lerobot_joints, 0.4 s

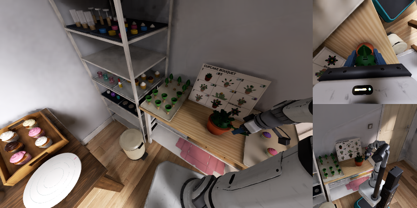R joints 30 3 130 20 46 -89, 406 -140 139, 17 18 -97, -71 71 1, 52. Torso joints 390. Base. Camera -2 177 641, 64 23 -74, 34 -94 0
{"j1.pos": 30.4, "j2.pos": 3.1, "j3.pos": 129.6, "j4.pos": 19.6, "j5.pos": 45.8, "j6.pos": -89.0, "grip.pos": 47, "t1.pos": 390.5, "forward.pos": 0.0, "left.pos": 0.0, "turn_left.pos": 0.0}

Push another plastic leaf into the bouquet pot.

{"j1.pos": 30.8, "j2.pos": 0.8, "j3.pos": 128.0, "j4.pos": 18.5, "j5.pos": 49.6, "j6.pos": -87.7, "grip.pos": 47, "t1.pos": 390.5, "forward.pos": -0.1, "left.pos": 0.0, "turn_left.pos": 0.0}
